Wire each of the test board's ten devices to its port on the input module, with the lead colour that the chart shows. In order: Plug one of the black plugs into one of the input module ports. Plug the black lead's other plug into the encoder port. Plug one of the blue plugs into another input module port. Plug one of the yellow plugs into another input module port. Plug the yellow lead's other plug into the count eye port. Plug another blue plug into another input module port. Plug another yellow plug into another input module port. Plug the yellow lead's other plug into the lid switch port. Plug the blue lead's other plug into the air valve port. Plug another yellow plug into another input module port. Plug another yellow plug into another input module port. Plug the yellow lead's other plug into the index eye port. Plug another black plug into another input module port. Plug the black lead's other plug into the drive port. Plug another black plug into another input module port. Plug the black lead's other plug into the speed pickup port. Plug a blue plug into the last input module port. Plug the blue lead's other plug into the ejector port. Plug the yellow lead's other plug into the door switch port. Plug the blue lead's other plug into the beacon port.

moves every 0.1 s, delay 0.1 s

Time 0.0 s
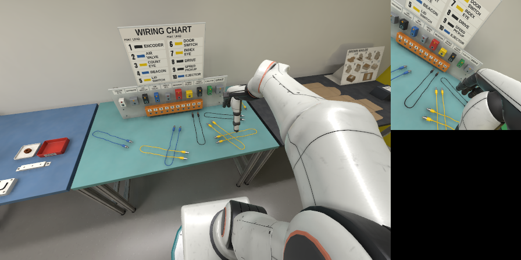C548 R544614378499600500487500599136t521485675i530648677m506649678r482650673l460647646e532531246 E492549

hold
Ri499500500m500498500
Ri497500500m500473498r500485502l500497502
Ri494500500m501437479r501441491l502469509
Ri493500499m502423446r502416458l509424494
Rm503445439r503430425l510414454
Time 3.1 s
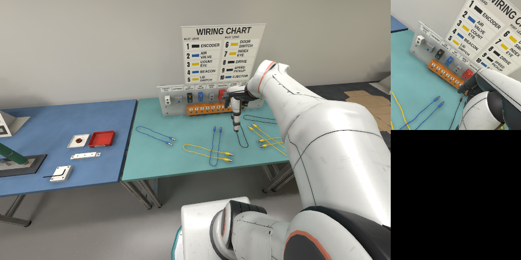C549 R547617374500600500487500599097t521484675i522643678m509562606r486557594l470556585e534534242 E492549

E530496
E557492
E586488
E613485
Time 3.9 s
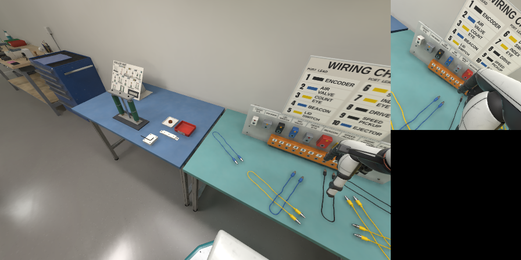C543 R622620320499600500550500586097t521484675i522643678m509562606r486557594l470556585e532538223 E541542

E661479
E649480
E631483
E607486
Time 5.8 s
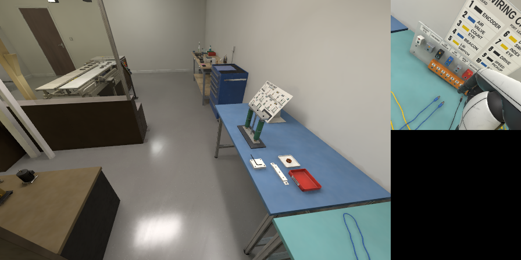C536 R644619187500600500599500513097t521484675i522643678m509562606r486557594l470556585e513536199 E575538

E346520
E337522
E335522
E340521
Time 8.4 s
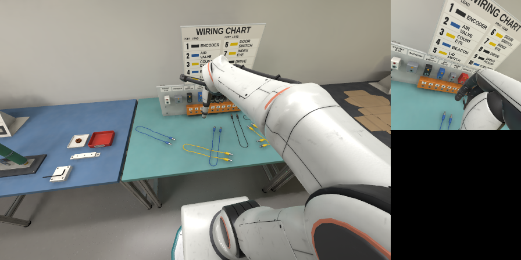C549 R516613389488599511537495593055t522510677i522611678m509562606r486557594l470556585e542532253 E492549

R468495516503515505500t500511500i500489500
R468495517503515505500t500511500i500488500
R469496518503515505500t500510500i500490500
R469496517502516506500t500511500i500495500
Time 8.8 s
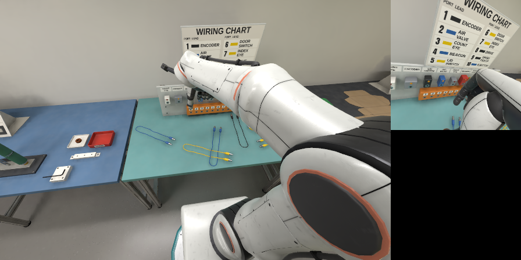C549 R502611397484597518558494581034t521524677i522597678m509562606r486557594l470556585e539531265 E492549

R470495515502515505500t500511500i499497500
R469496515503515505500t500511500i499499500
R468497516503515505500t500505499i500492498m500500499r500500499l500500499
R469497516502515505500t500501500i500499500m500500499r500499500l500500499
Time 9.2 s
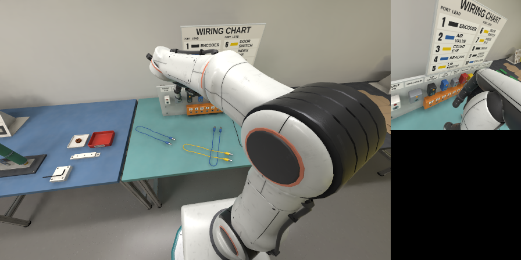C549 R490609404482595525574496567021t521536677i521594678m509562606r486557594l470556585e532532275 E492549

R469497517502515505500t500501500i500499500m500500501r500499500
R470498523503515504500t501510498i501492498m500500498r500500498l500500498
R471499531503515503500t500501500i500501500m500500501r500501500l500500501
R474502536502513502500t499500501
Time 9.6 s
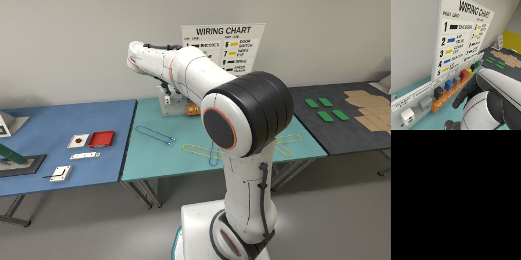C549 R474608414484593534590499544010t522543675i522587677m509562604r486557593l470556583e516540294 E492549

R478505538501512501500t499496501r500500501
R483505535501510501500
R486504530502509501500
R489502527502508501500i499501500
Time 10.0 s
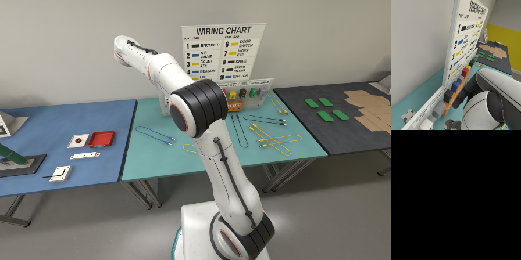C549 R465610430490592537596500527016t521540676i522592678m509562606r486557594l469555585e502556312 E492549

R490502524502507501500
R492503520502505501500
R496501512501503500500
R500499505501501500500
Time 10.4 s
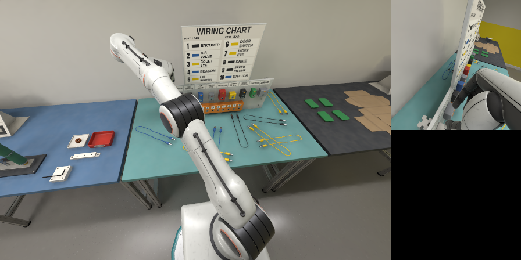C549 R460612439493591540599500516016t521540676i521592678m509562606r486557594l469555585e494573323 E492549

hold
hold
hold
hold
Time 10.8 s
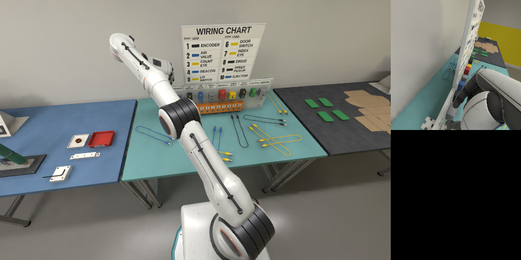C549 R460611440493591541599500516016t521540676i521592678m509562606r486557594l469555585e494573324 E492549

hold
R502498498
hold
hold
R502499499
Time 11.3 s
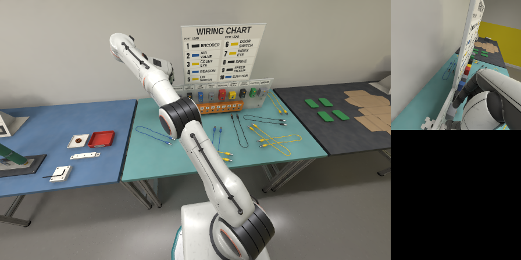C549 R460611440493591541599500516016t521540676i521592678m509562606r486557594l469555585e494572323 E492549

hold
R504498497
R510498490501500500500t500505499i500496499m500500498r500500499l501500499
R517497482t500500501i500501500m500500499r499500500l501500500
R522495475502501501500t501505499i501495499m500500498r500500499l500500499
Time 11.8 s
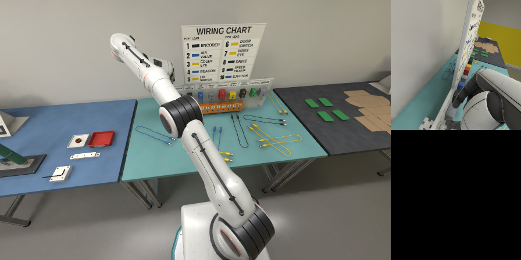C549 R462611439493591541599500516015t521541676i522591678m509562606r486557594l470555585e496568321 E492549

R525496472503501501500t501510498i501490498m500500495r500500496l500500496
R527498470502501500500t500502499i500501500m500500501r500500501l501500500
R530497466502502500500t499496501i499505501r500500502l501500501
R533497465502502500500i499507502m500500503
